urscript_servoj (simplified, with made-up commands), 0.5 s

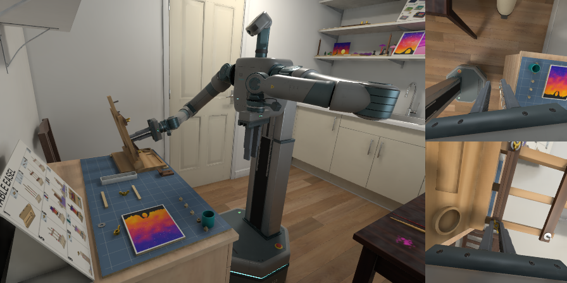R joints 16 51 -45 118 -24 -51 163, 661 -319 910, 96 0 -27, 27 8 96, 14. L joints 73 77 -72 138 89 -94 -15, 394 375 1017, 0 0 -100, 97 26 0, 30. Torso joints 764. Base. Camera 950 983 1324, -51 -80 -31, -85 52 5
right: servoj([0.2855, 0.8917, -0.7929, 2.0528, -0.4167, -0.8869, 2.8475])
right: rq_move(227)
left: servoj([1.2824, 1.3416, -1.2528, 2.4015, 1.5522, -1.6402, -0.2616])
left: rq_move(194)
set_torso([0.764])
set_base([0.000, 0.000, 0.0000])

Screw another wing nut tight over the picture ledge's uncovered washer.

right: servoj([0.3110, 0.9078, -0.8286, 2.0578, -0.4095, -0.9035, 2.7695])
right: rq_move(163)
set_base([0.000, 0.000, 0.0001])
